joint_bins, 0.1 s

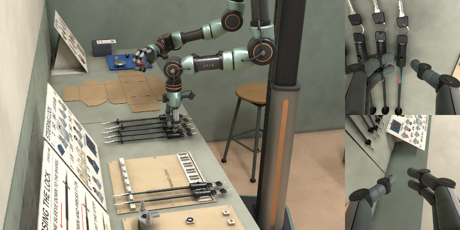R joints 0 0 74 86 -60 -109, 508 -40 198, 47 86 -20, -1 24 97, 16, tips 0 -17 146, 12 16 146, -12 16 147. L joints -15 3 97 3 -82 -72, 327 254 55, 0 0 -100, -29 96 0, 27, tips 0 22 145, 12 -22 146, -12 -21 146. Torso joints 931. Base. Camera 212 1824 804, 7 -91 -41, -100 -8 1

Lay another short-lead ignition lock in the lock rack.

128 128 128 128 128 128 32 128 128 128 128 128 128 128 128 128 130 128 121 128 134 128 54 128 128 128 128 128 128 128 128 128 128 128 128 128
